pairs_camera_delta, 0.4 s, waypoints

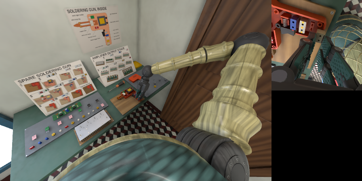R 28 53 756, -24 80 55, 65 55 -52, 15. Base. Head -27 47. Camera 1454, 0 -68 -73

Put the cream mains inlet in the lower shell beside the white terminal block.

position x=+2 y=+0 z=+3 rotation rx=-3.4 ry=-2.5 rz=+2.5 grip=-6 | base forward=+0 left=+0 turn_left=+0.0 | head pan=+0.1 tilt=+0.0
